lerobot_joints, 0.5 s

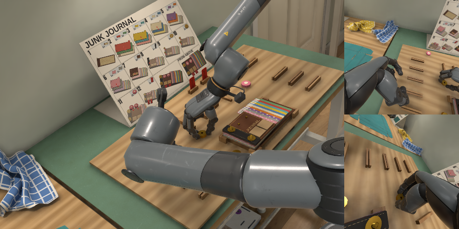R joints 110 28 -113 85 -94 29 -128, 535 128 829, 0 -1 -100, 79 61 0, 17, tips 17 29 123, 25 62 125, 6 63 125, -13 41 58. L joints 94 112 -109 103 -55 48 -149, 503 348 943, -12 -62 -78, -86 -33 39, 18, tips 17 -22 107, 26 -70 109, 6 -44 75, -13 -40 67. Torso joints 554. Base. Camera 58 865 1581, 49 -63 -61, -84 -52 -14
{"right_j1.pos": 110.4, "right_j2.pos": 27.6, "right_j3.pos": -112.5, "right_j4.pos": 85.1, "right_j5.pos": -93.8, "right_j6.pos": 29.1, "right_j7.pos": -128.1, "right_grip.pos": 18, "right_thumb_x.pos": 16.7, "right_thumb_y.pos": 29.0, "right_thumb_z.pos": 123.4, "right_index_x.pos": 24.9, "right_index_y.pos": 62.1, "right_index_z.pos": 125.0, "right_middle_x.pos": 5.6, "right_middle_y.pos": 63.1, "right_middle_z.pos": 124.6, "right_ring_x.pos": -13.3, "right_ring_y.pos": 40.6, "right_ring_z.pos": 58.0, "left_j1.pos": 93.6, "left_j2.pos": 112.0, "left_j3.pos": -108.6, "left_j4.pos": 103.1, "left_j5.pos": -55.2, "left_j6.pos": 48.0, "left_j7.pos": -148.8, "left_grip.pos": 19, "left_thumb_x.pos": 17.5, "left_thumb_y.pos": -22.3, "left_thumb_z.pos": 107.5, "left_index_x.pos": 26.1, "left_index_y.pos": -70.3, "left_index_z.pos": 109.2, "left_middle_x.pos": 5.6, "left_middle_y.pos": -44.0, "left_middle_z.pos": 74.6, "left_ring_x.pos": -13.1, "left_ring_y.pos": -40.1, "left_ring_z.pos": 66.6, "t1.pos": 554.3, "forward.pos": 0.0, "left.pos": 0.0, "turn_left.pos": 0.0}

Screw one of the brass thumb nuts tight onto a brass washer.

{"right_j1.pos": 112.5, "right_j2.pos": 30.6, "right_j3.pos": -110.6, "right_j4.pos": 87.3, "right_j5.pos": -90.8, "right_j6.pos": 31.5, "right_j7.pos": -130.7, "right_grip.pos": 3, "right_thumb_x.pos": 17.8, "right_thumb_y.pos": 41.4, "right_thumb_z.pos": 119.8, "right_index_x.pos": 24.0, "right_index_y.pos": 55.5, "right_index_z.pos": 123.0, "right_middle_x.pos": 5.6, "right_middle_y.pos": 56.7, "right_middle_z.pos": 122.3, "right_ring_x.pos": -13.4, "right_ring_y.pos": 43.2, "right_ring_z.pos": 56.2, "left_j1.pos": 93.6, "left_j2.pos": 112.0, "left_j3.pos": -108.6, "left_j4.pos": 103.1, "left_j5.pos": -55.2, "left_j6.pos": 48.0, "left_j7.pos": -148.7, "left_grip.pos": 20, "left_thumb_x.pos": 17.7, "left_thumb_y.pos": -22.1, "left_thumb_z.pos": 107.2, "left_index_x.pos": 25.9, "left_index_y.pos": -70.4, "left_index_z.pos": 109.1, "left_middle_x.pos": 5.6, "left_middle_y.pos": -43.9, "left_middle_z.pos": 74.0, "left_ring_x.pos": -13.1, "left_ring_y.pos": -40.1, "left_ring_z.pos": 66.7, "t1.pos": 554.3, "forward.pos": 0.0, "left.pos": 0.0, "turn_left.pos": 0.0}
